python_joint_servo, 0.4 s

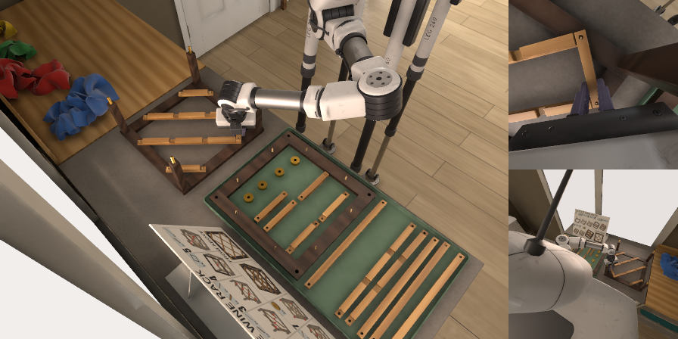R joints -60 100 102 128 75 70 72, 577 -55 29, -18 -18 -97, -71 70 0, 15. Torso joints 686. Base. Camera 1024 527 934, -35 -41 -84, -72 70 -4
arm.servo_j([-1.049, 1.739, 1.777, 2.235, 1.311, 1.215, 1.260])
arm.gripper.move(0.015)
torso.move(0.686)
base.move(0.000, 0.000, 0.000)

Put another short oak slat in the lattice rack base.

arm.servo_j([-1.043, 1.740, 1.782, 2.236, 1.316, 1.217, 1.261])
arm.gripper.move(0.027)
